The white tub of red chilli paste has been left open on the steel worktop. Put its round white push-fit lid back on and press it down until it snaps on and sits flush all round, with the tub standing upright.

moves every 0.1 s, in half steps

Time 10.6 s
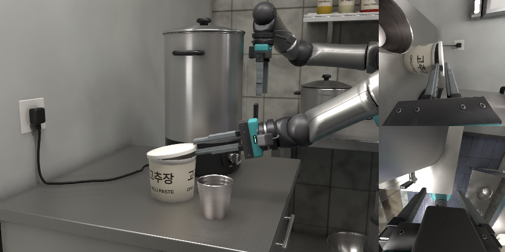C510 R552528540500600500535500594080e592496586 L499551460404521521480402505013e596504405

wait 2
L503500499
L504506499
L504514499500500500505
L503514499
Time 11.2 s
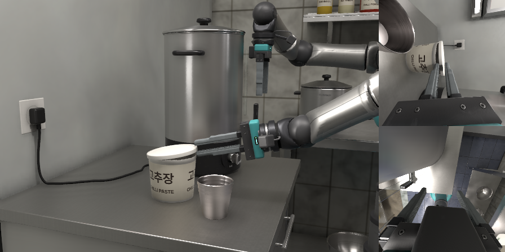C510 R552528540500600500535500594080e592496586 L500552460404521521480402505018e596505405

L503510499
L504510499501500498500
L507508498499500496500
L511504498498500493500
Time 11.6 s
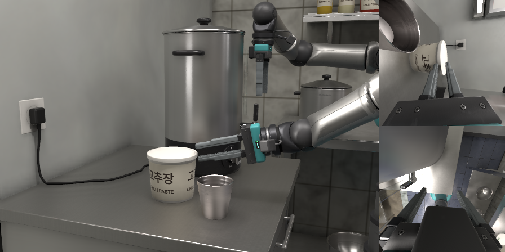C510 R551528540500600500535500594080e592497586 L501555460405522521478402505018e596505405

L514500496498500493500
L509500499
hold
hold
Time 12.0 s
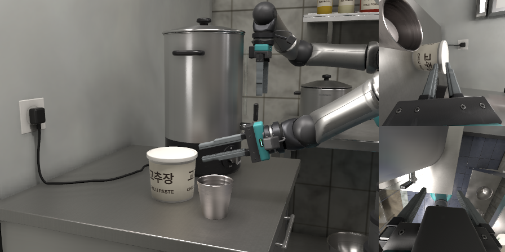C510 R552528540500600500535500594080e592496586 L503555459405525521475403505018e598503405

L499492497498500493500
L499480496497500484492
L499470497495500477500
L496468501494500475492
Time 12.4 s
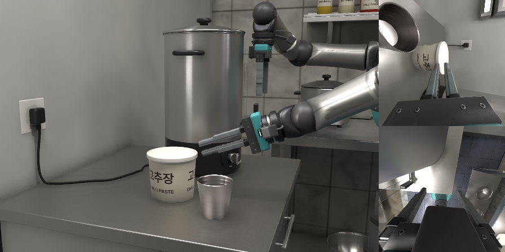C510 R552528540500600500535500594080e592496586 L502551458409535520465406507010e600500404

L475478506495500473500
L449492512495500473495
L437506516494502475500
L438512514495502477500
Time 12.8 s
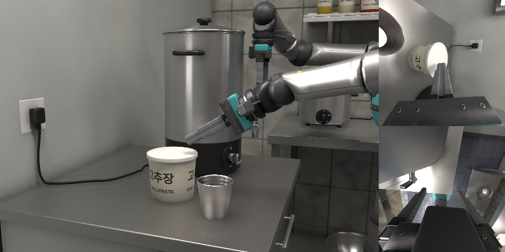C510 R551528540500600500535500594080e592496586 L493548461417553518448415511000e593504407

L451514512497500484500
L466518511
L481514506
hold
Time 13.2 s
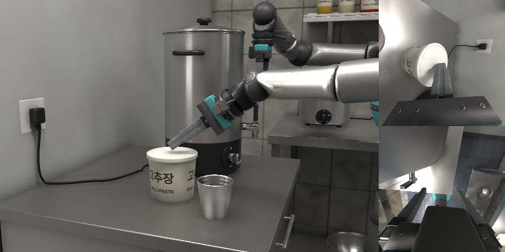C510 R551528540500600500535500594080e592496586 L485551463421559517442419512000e586510412

hold
hold
hold
L500508500
L500516500
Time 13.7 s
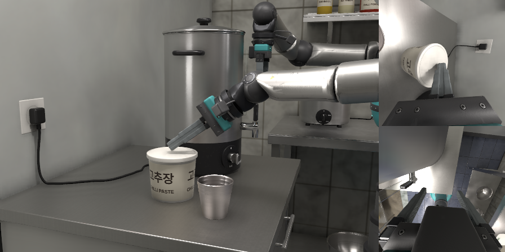C510 R552528540500600500535500594080e592496586 L485552463421559517442419513000e586510412

L500520500
L500524500
L500532500
L500538500
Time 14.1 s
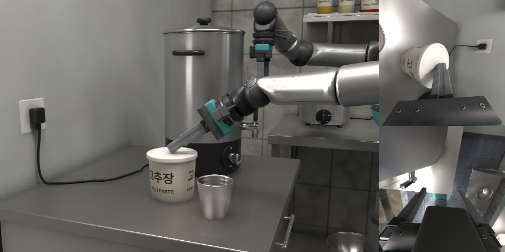C510 R552528540500600500535500594080e592496586 L485553463420557518444418512000e586511412

L500538500
L500536500
hold
hold
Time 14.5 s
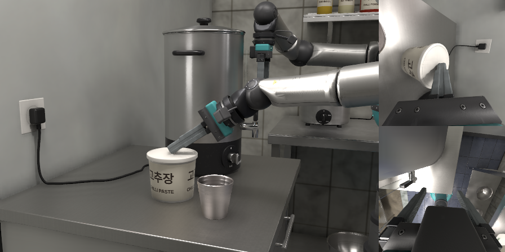C510 R552528540500600500535500594080e592497586 L485554463419556518445417512000e586511412

L500516500
L502498501498500493514
L509478499498500495508
L520460497499500497521
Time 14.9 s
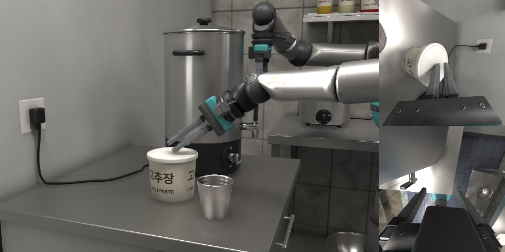C510 R551528540500600500535500594080e592497586 L486550463421559517443419513007e586510411

L532456492
L541466491501500498524
L544470490
L545466493500500500520
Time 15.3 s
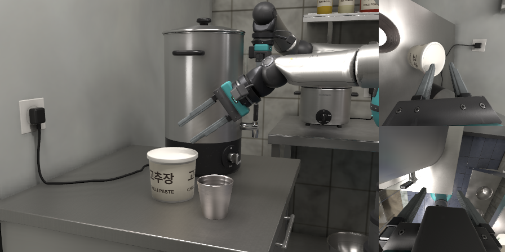C510 R551528540500600500535500594080e592496586 L495542461421559517442419513040e593503407

L546466491
L546468489500500500516
L543472488
L535478491
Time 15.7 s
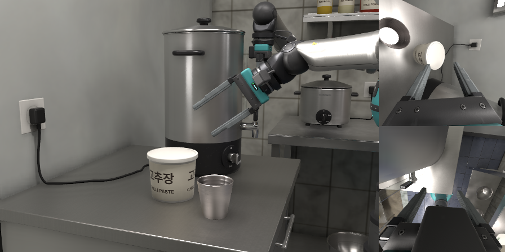C510 R552528540500600500535500594080e592496586 L505536458421559517443419513060e601496403

L520488497
hold
L500502500
hold
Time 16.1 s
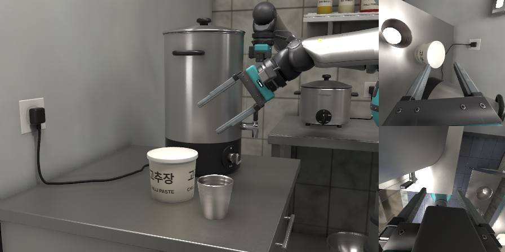C510 R551528540500600500535500594080e592497586 L507535458421559517443419513060e604494402

hold
hold
hold
hold
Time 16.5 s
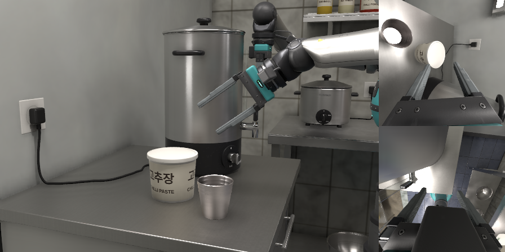C510 R552528540500600500535500594080e592496586 L507535458421559517443419513060e604494402

hold
hold
hold
hold
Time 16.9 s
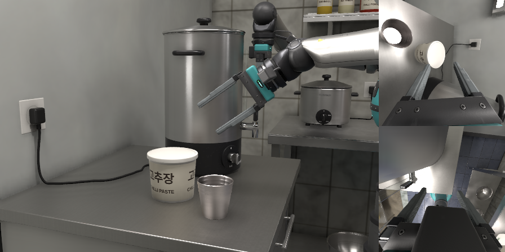C510 R552528540500600500535500594080e592496586 L507535458421559517443419513060e604494402

done
